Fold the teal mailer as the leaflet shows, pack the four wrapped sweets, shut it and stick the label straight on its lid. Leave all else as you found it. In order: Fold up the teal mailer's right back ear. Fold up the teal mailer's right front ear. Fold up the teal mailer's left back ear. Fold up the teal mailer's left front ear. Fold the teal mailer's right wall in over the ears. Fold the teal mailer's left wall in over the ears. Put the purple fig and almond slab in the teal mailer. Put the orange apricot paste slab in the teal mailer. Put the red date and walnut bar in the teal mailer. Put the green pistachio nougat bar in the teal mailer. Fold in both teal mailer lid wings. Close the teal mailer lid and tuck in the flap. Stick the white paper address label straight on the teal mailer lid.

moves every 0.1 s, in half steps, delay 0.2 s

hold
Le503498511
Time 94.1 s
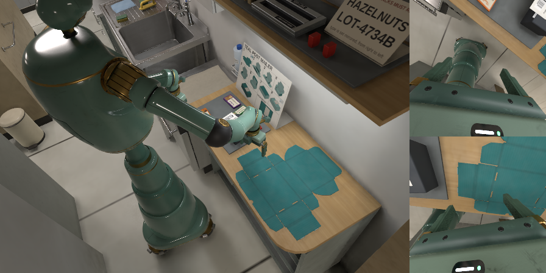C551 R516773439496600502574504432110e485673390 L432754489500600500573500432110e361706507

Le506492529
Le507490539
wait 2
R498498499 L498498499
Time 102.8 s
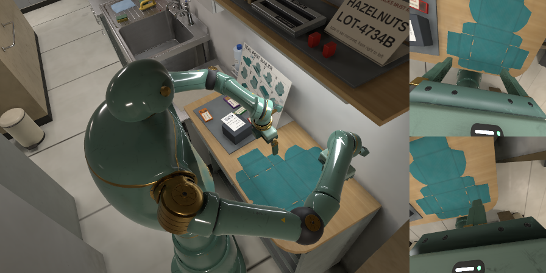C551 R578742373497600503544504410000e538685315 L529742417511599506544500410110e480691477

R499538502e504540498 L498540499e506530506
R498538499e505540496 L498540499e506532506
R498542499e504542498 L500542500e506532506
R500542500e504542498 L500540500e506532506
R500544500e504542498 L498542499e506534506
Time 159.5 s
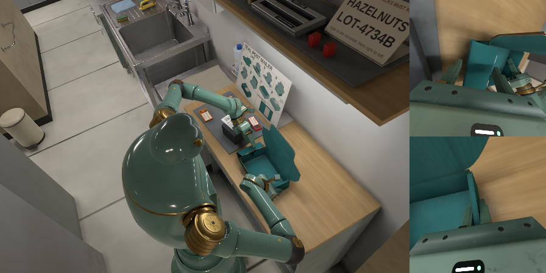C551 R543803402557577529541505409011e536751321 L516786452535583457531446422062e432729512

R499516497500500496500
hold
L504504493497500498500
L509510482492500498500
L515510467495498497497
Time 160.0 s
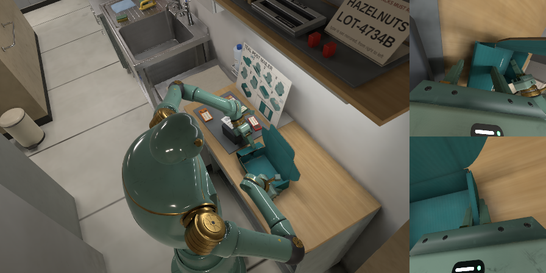C551 R543803402556577529541504409009e536751321 L516789453536583457531446422062e432730512

L522504455502496497500
L523504451517496499500
L518506457539494505500
L516510470555492505500
L514514485561490499500
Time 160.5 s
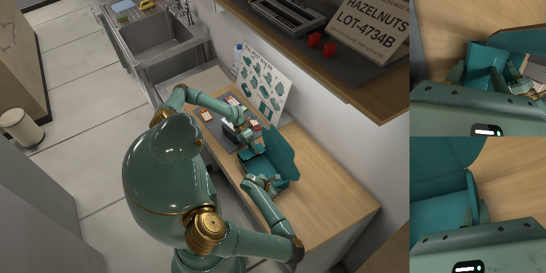C551 R543803402556577529541504409009e536751321 L520791443538585462532450420059e442736508

L509518496561492492494
L504522500557494487500
L503518499540496487494e542524469
L503510499520498493500e523510486
L501510503507500500493
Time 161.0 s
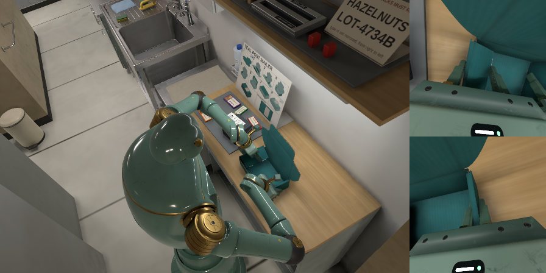C551 R543803402556577529541504409009e536751321 L523798442542590507537490408053e457743501

L496520507505500503500
R500516500 L495524504504500505494
L496516502502500504496
L498512503499500502491
L497514510497500498490
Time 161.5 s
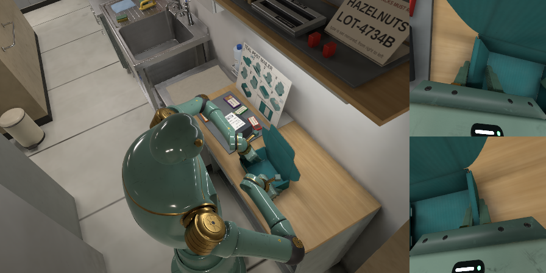C551 R543803402557577529541504409009e536751321 L522802443543588519538501408036e460745498

L497514510497500498490
L500510504498500499493
L501504503
hold
L501500503499500502493
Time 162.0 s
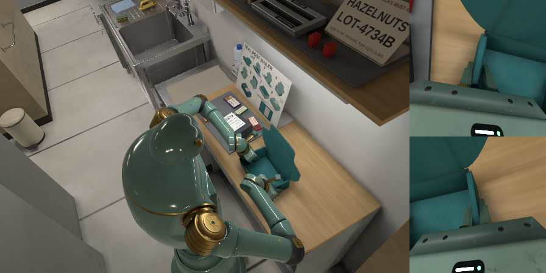C551 R543803402557577529541504409009e536751321 L522805445544588518538499408021e457745499

L498496508
L499496506499500502492
L500496504500500500500
L500498500498500499497
hold
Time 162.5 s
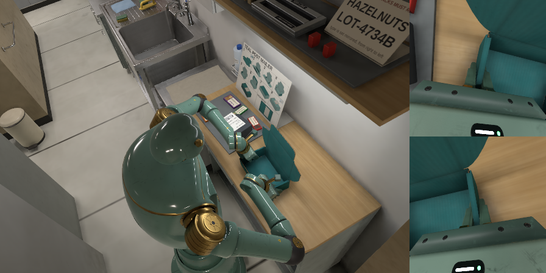C551 R543803402557577529541504409009e536751321 L521804446543588518538500408009e456745500

L503498499498500499497
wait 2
R499516502502500497515 L502498501506500482505
L503500502514500469500
R500514500500500496488 L502510501514500469497
R501514498 L501516503511500478500
